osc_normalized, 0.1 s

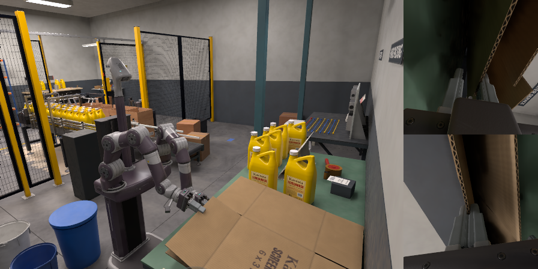R 582 -99 160, 93 12 -35, -36 9 -93, 3. L 564 18 80, 96 -28 -9, 6 -8 99, 25. Base. Camera 1136 -858 806, -56 78 -29, 82 57 -3

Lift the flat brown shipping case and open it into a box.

[0.002, -0.003, 0.016, 0.021, 0.001, 0.003, 1.00, 0.025, 0.105, -0.003, 0.057, -0.046, -0.020, 0.47, 0.000, 0.000, 0.000]
